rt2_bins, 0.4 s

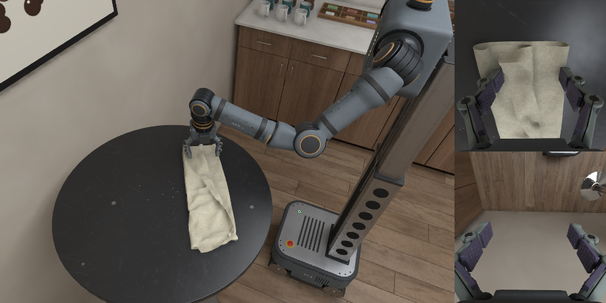R 401 -338 1417, 0 0 -100, 0 100 0, 106. L 545 402 1091, 2 -4 -100, -86 -51 1, 85. Camera 223 1088 1908, 22 -65 -73, -93 -38 5

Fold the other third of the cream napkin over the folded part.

0 128 128 128 128 128 128 0 133 137 150 127 130 128 73
